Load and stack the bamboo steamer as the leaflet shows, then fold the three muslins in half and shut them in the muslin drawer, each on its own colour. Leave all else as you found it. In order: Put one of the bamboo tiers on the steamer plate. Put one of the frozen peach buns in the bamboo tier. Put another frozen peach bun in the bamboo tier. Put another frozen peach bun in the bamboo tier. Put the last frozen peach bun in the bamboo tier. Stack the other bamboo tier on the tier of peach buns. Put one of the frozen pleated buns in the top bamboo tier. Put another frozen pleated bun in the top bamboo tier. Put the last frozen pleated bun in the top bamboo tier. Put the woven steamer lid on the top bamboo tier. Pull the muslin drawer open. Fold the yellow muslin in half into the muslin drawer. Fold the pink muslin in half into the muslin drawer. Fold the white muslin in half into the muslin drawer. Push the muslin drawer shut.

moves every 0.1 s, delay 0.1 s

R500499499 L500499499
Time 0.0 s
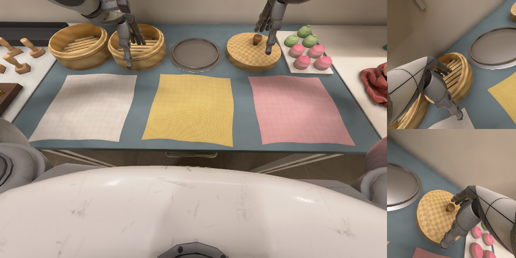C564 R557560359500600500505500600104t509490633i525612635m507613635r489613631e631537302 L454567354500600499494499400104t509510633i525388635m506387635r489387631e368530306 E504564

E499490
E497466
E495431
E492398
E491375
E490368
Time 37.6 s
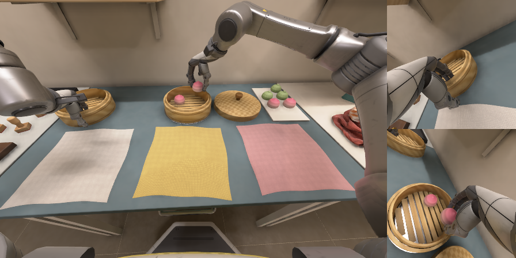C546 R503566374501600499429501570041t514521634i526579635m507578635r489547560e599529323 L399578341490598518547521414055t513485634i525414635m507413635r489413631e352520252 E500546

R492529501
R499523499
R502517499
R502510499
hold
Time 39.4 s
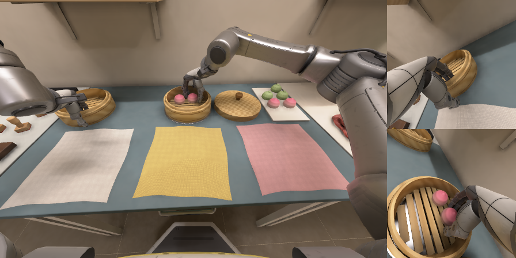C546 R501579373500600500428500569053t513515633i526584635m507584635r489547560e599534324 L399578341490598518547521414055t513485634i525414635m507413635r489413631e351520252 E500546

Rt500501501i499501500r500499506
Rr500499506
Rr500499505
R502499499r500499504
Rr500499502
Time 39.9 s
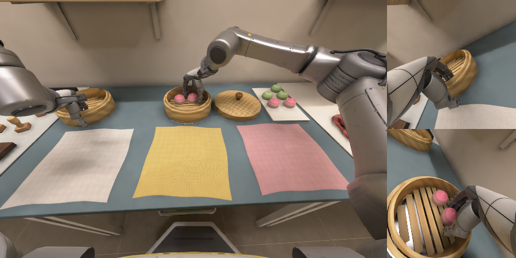C546 R501579373500600500428500569053t513516634i525585635m507586635r489544569e599534324 L399578341490598518547521414055t513485634i525414635m507413635r489413631e351520252 E500546

hold
hold
R500494499
R500488499
R501478499
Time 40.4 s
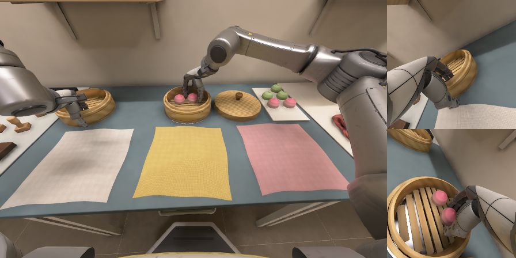C546 R501577373500600500428500569053t513516634i525586635m507586635r489543571e599534324 L399578341490598518547521414055t513485634i525414635m507413635r489413631e351520252 E500546

R502472498500501500500
R502478498
hold
hold
hold
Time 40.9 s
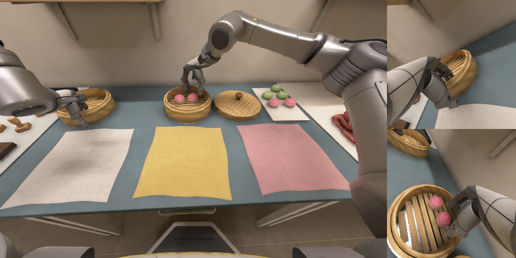C546 R501569373500600500428500570053t513516634i525586635m507586635r489543571e598530323 L399578342490598518547521414055t513485634i525414635m507413635r489413631e351520252 E500546

R501499499
R502498499t500498500i500502500m499501500
R506495499500501500500t499495500i500505500m499504500
R511491499500502500500i500504500m500504500
R518487498500505500500
R525486497500508500500
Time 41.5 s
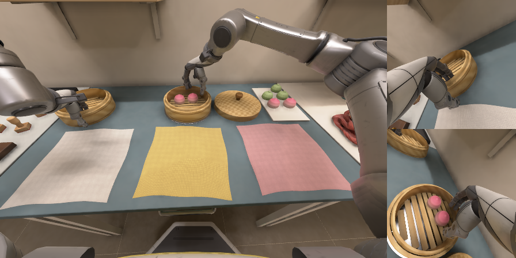C546 R503567373500600500429500571061t512512634i525589635m507589635r489543571e600529322 L399578341490598518547521414055t513485634i525414635m507413635r489413631e352520252 E500546

R531490498500513500500
R533496498500517500500
R532500497500519500500
R530500497500519500500
R528499497500519500500
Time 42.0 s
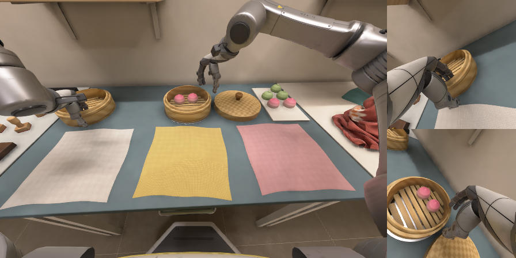C546 R519564372500600500451500587062t512511634i525590635m507590635r489543571e611523314 L399578342490598518547521414055t513485634i525414635m507413635r489413631e351520252 E500546

R527499497500519500500
R525500497500520500500
R523500497500519499500
R523500497500519499500
R524499497500519499500
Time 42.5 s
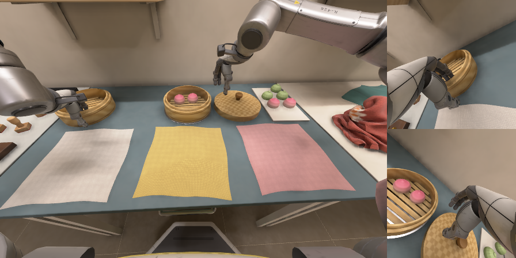C546 R531564371499600500483500599062t512511634i525590635m507590635r489543571e616519310 L399578342490598518547521414055t513485634i525414635m507413635r489413631e351520252 E500546

R526499497499519500500e504491493
R526499497499519500500
R526499497500519500500
R527498498500519499500
R530499497500519499500
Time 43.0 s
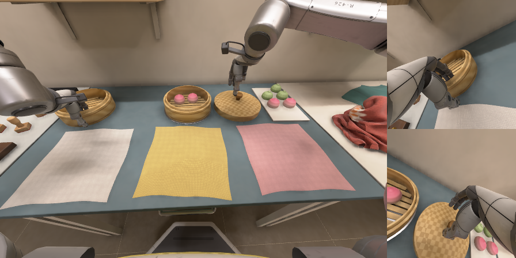C546 R544564370498600500517500598062t512511634i525590635m507590635r489543571e619516306 L399578342490598518547521414055t513485634i525414635m507413635r489413631e351520252 E500546

R534501497500519499500
R540502497500519499500
R545502497499519500500
R549505497499520500500
R551508496500519500500
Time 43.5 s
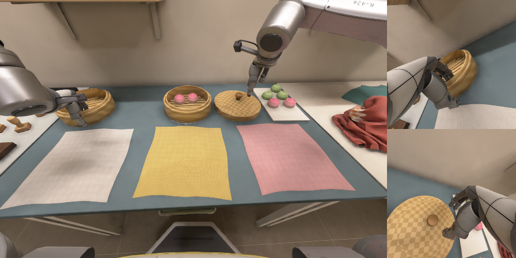C546 R561565369499600500546500589062t512511634i525590635m507590635r489543571e624515300 L399578342490598518547521414055t513485634i525414635m507413635r489413631e351520252 E500546

R551511496500518499500
R548513495500516499500
R538517494500511499500
R527520495
R515522497
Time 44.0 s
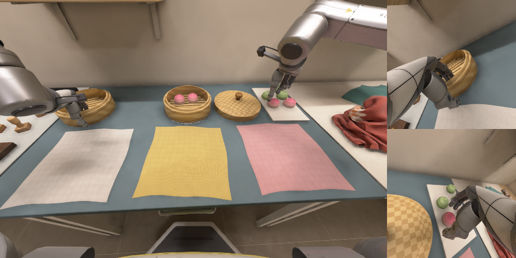C546 R586572367499600500570501571062t512511634i525590635m507590635r489543571e634519290 L399577342490598518547521414055t513485634i525414635m507413635r489413631e351520252 E500546

R506521499
R501516500
R499510500
R499504499
R500501499
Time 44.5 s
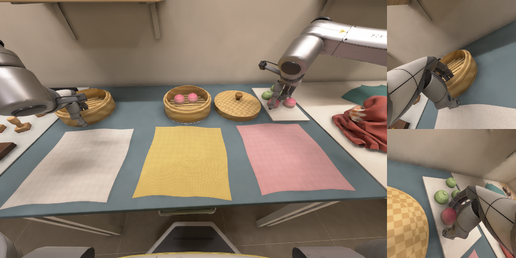C546 R589581367499600500570500571062t512511634i525590635m507590635r489543571e635522290 L399578342490598518547521414055t513485634i525414635m507413635r489413631e351520252 E500546

hold
hold
R501498499t500502500i500498500m500498500
R501496499t501505500i500495500m500495500
R501496499t501505500i500495500m500495500
R500496500t501504500i500495500m500495500
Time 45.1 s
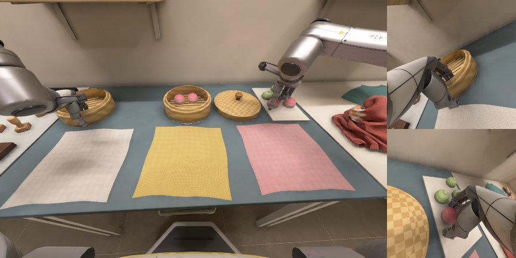C546 R589580367499600500570500571056t513514634i525586635m507587635r489543571e635522290 L399577342490598518547521414055t513485634i525414635m507413635r489413631e351520252 E500546

Rt501504500i500495500m500495500
Rt501504500i500495500m500495500
Rt501504500i500495500m500495500
R501499499t501504500i500495500m500495500
Rt500500499i500495500m500495500
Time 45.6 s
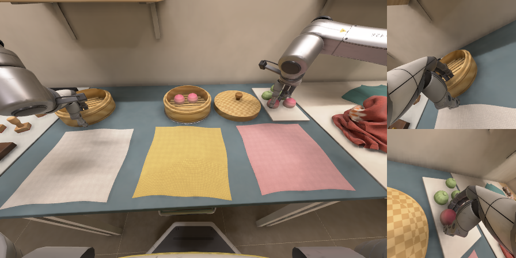C546 R589580367499600500570500571043t513520634i525579635m507579636r489543571e635522290 L399578342490598518547521414055t513485634i525414635m507413635r489413631e351520252 E500546

Rt500503499i500499500m500499499
Rt501509499i500499500m500498499r500500498
Rt501514498i500498499m500497498r500500497
Rt501513499i499496499m500495499r500500497
Rt501512498i499493498m500493498r500500497
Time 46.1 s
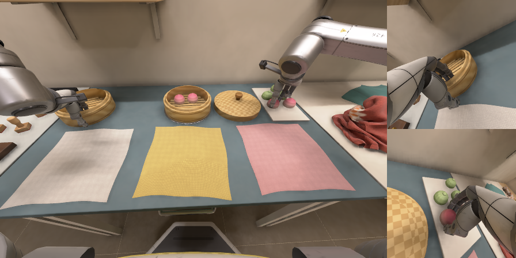C546 R589580367499600500570500571041t514522634i526579635m507579635r489543568e635522290 L399578342490598518547521414055t513485634i525414635m507413635r489413631e351520252 E500546

R500499499t501511499i499493499r500500497
R500495499t501511498r500500497
R500490499t501511498r500500497
R500481499t501512498r500501497e498491499
R498474498t501512498r500501497e496489500
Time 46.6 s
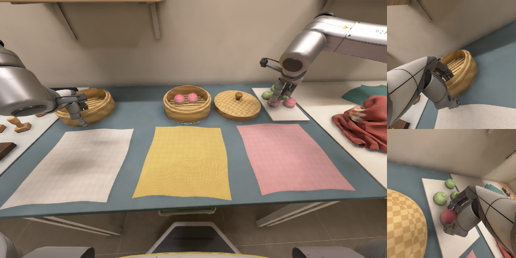C546 R589576367499600500570500571040t514521634i526578635m507578635r489544564e635520289 L399578342490598518547521414055t513485634i525414635m507413635r489413631e351520252 E500546

R489470497t501512498e493488504
R476471497t501512498m499495499r500501498e487489512
R463477497499499500500t501512498e480489521
R455485496499498500500t501512498r500502499
R451492496t501512498
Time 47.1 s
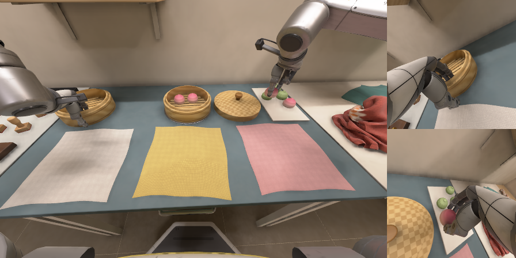C546 R576564366499600500569501572040t514521634i526578635m506578635r489546561e628514296 L399578342490598518547521414055t513485634i525414635m507413635r489413631e351520252 E500546

R451496495500498500500t500512498
R452498494500498500500t500512498
R453500493500498500500t500512498
R452500494t500512498e464487522
R452499495500498500500t500512498e461482519
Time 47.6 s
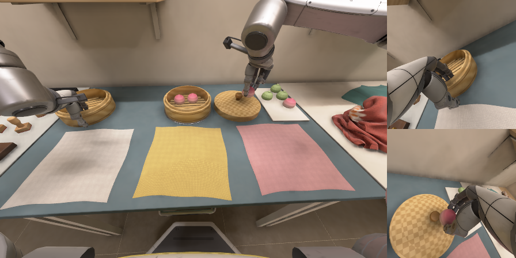C546 R551564364500600500567500574040t514521634i526578635m506577635r489547560e612511309 L399578342490598518547521414055t513485634i525414635m507413635r489413631e351520252 E500546

R452498495500498500500t500512498e459479516
R452499495500498501500t500512498e459485517
R451499494t500512498e457489517
R450500493500498501500t500512498e454487514
R450500494t500512498m501495499e453488511
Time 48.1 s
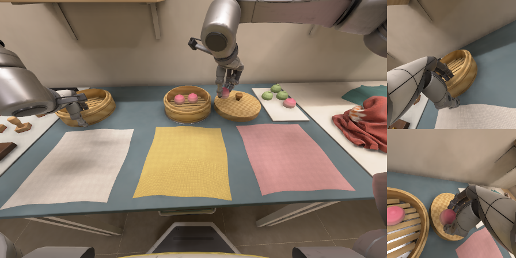C546 R528563362500600500566500576040t514521634i526578635m506577635r489547560e595504316 L399578342490598518547521414055t513485634i525414635m507413635r489413631e351520252 E500546

R452501495t500512498e454494511
R458503495500499500500t500512498
R465507497t500512498
R474516498t500512498
R483523499t500512498
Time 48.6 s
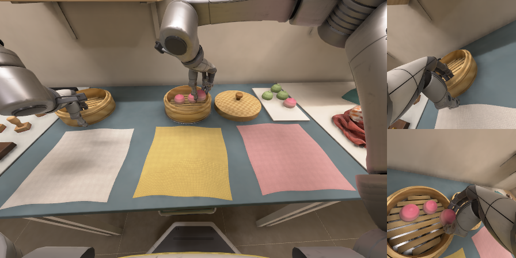C546 R505567360500600500564500577040t514521634i526578635m507578635r489547560e571502322 L399577342490598518547521414055t513485634i525414635m507413635r489413631e352520252 E500546

R493524499t500512498
R499519499t500512498
R502513499t500512498
R501508499t500512498
R501503499t500512498
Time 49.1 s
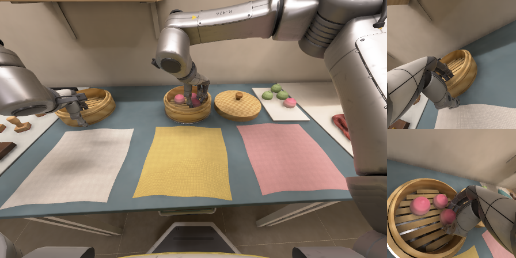C546 R503576360500600500564500577040t514521634i526578635m507578635r489547560e569506324 L399577342490598518547521414055t513485634i525414635m507413635r489413631e352520252 E500546

Rt500512498
Rt500512498
Rt500512498
R501500499t500509498i499495499m500496499
Rt500503500i500498500m500499500
Rt500499500i500501500m500501500
hold
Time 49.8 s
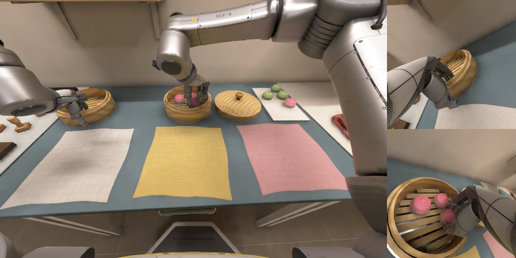C546 R503576360500600500564500577041t514520634i526578636m507578636r489547560e569507325 L399577342490598518547521414055t513485634i525414635m507413635r489413631e352520252 E500546

Ri500501500m500501500
Rt500499500i500501500m500501500
Rt500497500i500503500m500503500
Rt499494500i500507500m500508500r500499503
Rt499495500m500507500r500499506
Rt500498500i500503500m500504500r500499506
Rr500499506
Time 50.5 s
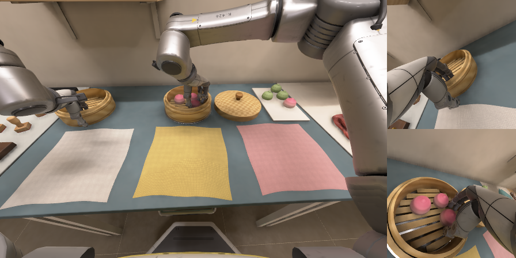C546 R503577360500600500564500577056t513514634i526586635m507587636r489545566e569507325 L399577342490598518547521414055t513485634i525414635m507413635r489413631e352520252 E500546

Rt500501500r500498505
hold
Rr500499502
hold
R501498499t500499500i500502500m499501500
R501494499t500497500i500503500m499503500
R501489500
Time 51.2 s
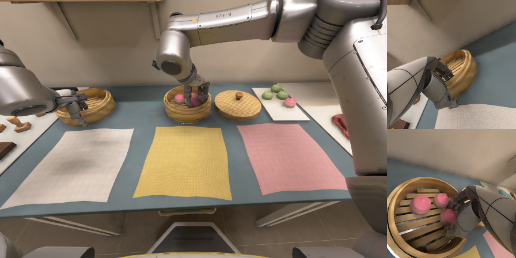C546 R503576360500600500564500577056t513515634i526587636m507587636r490543571e569506324 L399577342490598518547521414055t513485634i525414635m507413635r489413631e352520252 E500546

R500481500
R502475500
R518474500
R536479500500501500500
R548488502500502500500
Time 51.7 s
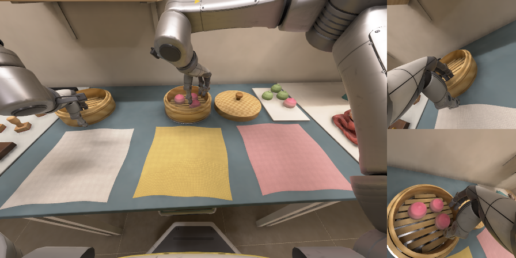C546 R507566361500600500564500577060t512512634i526589635m506589636r490543571e576501321 L399578342490598518547521414055t513485634i525414635m507413635r489413631e352520252 E500546

R550496503500503500500
R550500503500504500500
R550500502500504500500
R551499502500504500500
R552497503500504500500
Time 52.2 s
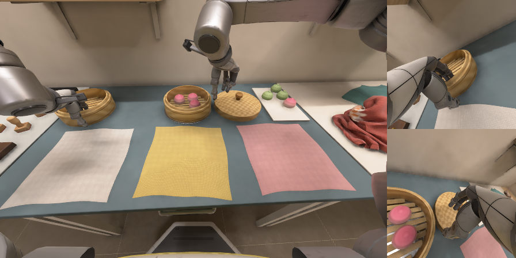C546 R532565362499600500568500573060t512512634i526589635m506589636r489543571e598502313 L399577342490598518547521414055t513485634i525414635m507413635r489413631e352520252 E500546

R552497503499503500500
R552499503499503499500
R552501504500504499500e532503479
R552501505500504500500
R551499504500503500500
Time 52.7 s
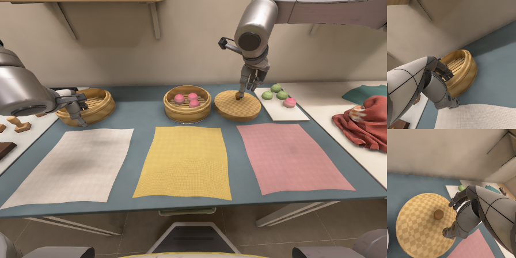C546 R555564364499600500572501569060t512512634i526589635m506589636r489543571e613503305 L399578342490598518547521414055t513485634i525414635m507413635r489413631e351520252 E500546

R550499503500503500500
R550500502501503499500
R551503502501503499500
R552506502500503500500
R551510503500503500500
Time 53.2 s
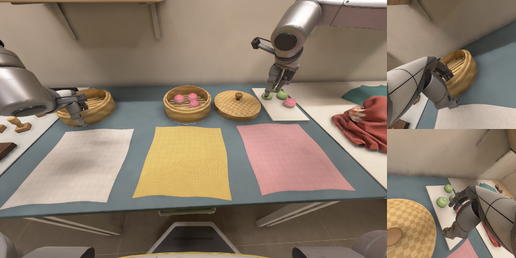C546 R581565366499600500576500565060t512512634i526589635m506589636r489543571e627507292 L399578342490598518547521414055t513485634i525414635m507413635r489413631e351520252 E500546

R549511503
R544512501501502500500e515507481
R534515500
R522520499
R510522500
